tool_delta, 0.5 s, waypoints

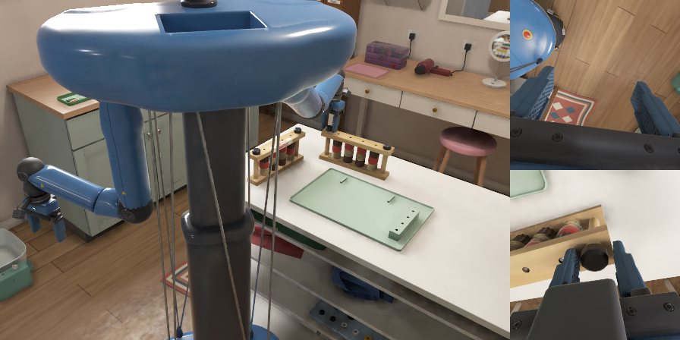R 322 822 1705, 0 100 0, -76 0 65, 44. L -623 904 1103, 0 100 0, -90 0 43, 94. Base. Camera 1768, 1 52 86, 100 -2 0

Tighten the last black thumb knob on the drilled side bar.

R500500499500500500460 L500500500 B500500500
